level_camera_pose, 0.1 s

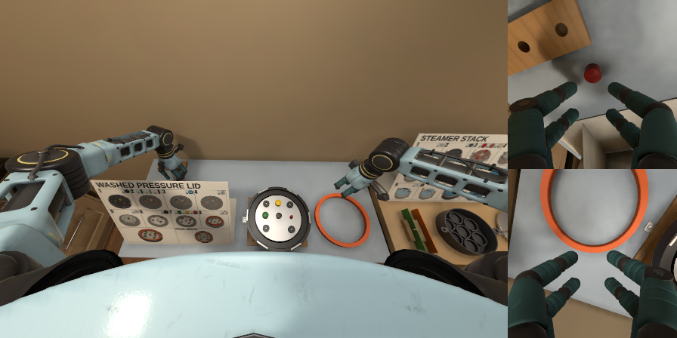R 339 574 243, 0 100 0, -91 0 -41, 32, tips 18 -24 131, 19 24 131, -19 23 131, -19 -23 131. L -355 681 349, -9 97 -23, 93 0 -37, 34, tips 18 25 131, 19 -25 131, -19 -25 131, -19 25 131. Base. Head 0 60. Camera 730, 0 87 49, 100 0 0
R585644311500600500409500459032t500500500i500500500m500500500r500500500 L411670337491597477593500463034t500500500i500500500m500500500r500500500 B500500500 E500500

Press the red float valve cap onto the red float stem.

Ri500501500m500499500r500501500 L412676337491597478592500462034r500499500
